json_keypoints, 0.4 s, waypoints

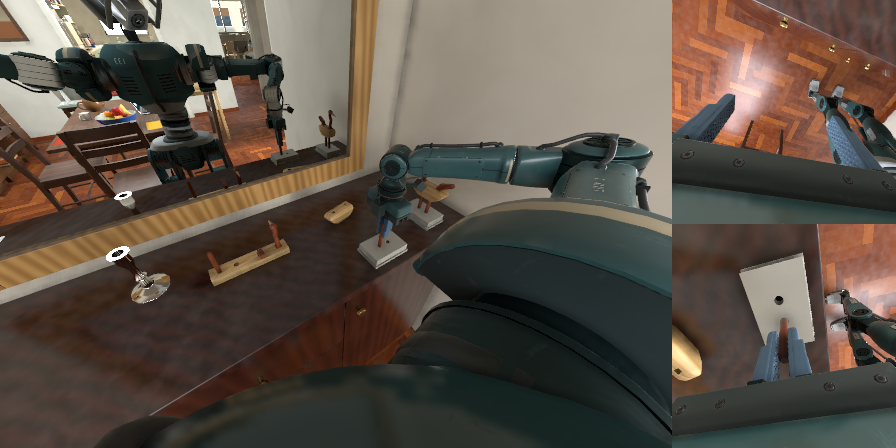R 351 -449 90, 0 1 -100, -99 13 0, 11. L 288 500 274, 0 0 -100, 0 -100 0, 110. Base. Head -41 42. Camera 93 -54 525, 56 -48 -67, -65 -76 0
{"right": {"points": [351.3, -449.8, 210.4, 366.6, -451.1, 90.4, 336.2, -447.0, 90.4]}, "left": {"points": [288.1, 499.4, 394.3, 288.3, 434.5, 274.2, 288.3, 564.5, 274.3]}, "base": [0.0, 0.0, 0.000], "head": [-0.709, 0.733]}

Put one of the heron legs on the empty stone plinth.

{"right": {"points": [351.9, -450.2, 200.1, 362.0, -450.9, 80.1, 342.2, -448.3, 80.1]}, "left": {"points": [288.1, 499.4, 394.3, 288.2, 434.5, 274.3, 288.2, 564.5, 274.4]}, "head": [-0.708, 0.733]}
